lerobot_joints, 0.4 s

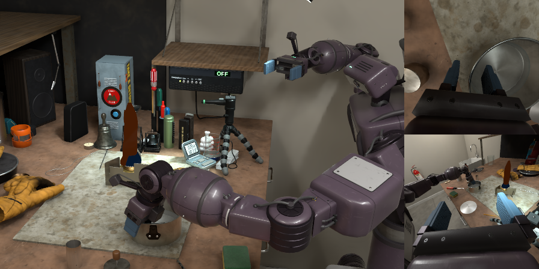R joints -29 95 64 144 -40 10 -28, 450 -215 354, 54 84 -7, 84 -54 -1, 94. L joints 72 65 -46 79 -101 72 3, 787 357 65, 34 -16 -93, -41 -91 0, 46. Torso joints 178. Camera 456 1492 805, 13 -92 -38, -99 -16 3
{"right_j1.pos": -28.9, "right_j2.pos": 95.1, "right_j3.pos": 64.4, "right_j4.pos": 143.8, "right_j5.pos": -40.3, "right_j6.pos": 10.1, "right_j7.pos": -28.4, "right_grip.pos": 100, "left_j1.pos": 71.9, "left_j2.pos": 65.2, "left_j3.pos": -45.9, "left_j4.pos": 78.9, "left_j5.pos": -101.5, "left_j6.pos": 71.9, "left_j7.pos": 2.7, "left_grip.pos": 49, "t1.pos": 177.6}

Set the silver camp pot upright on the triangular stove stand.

{"right_j1.pos": -28.9, "right_j2.pos": 95.1, "right_j3.pos": 64.4, "right_j4.pos": 143.8, "right_j5.pos": -40.4, "right_j6.pos": 10.1, "right_j7.pos": -28.4, "right_grip.pos": 100, "left_j1.pos": 71.5, "left_j2.pos": 65.0, "left_j3.pos": -46.0, "left_j4.pos": 78.8, "left_j5.pos": -101.8, "left_j6.pos": 71.3, "left_j7.pos": 2.6, "left_grip.pos": 49, "t1.pos": 177.8}
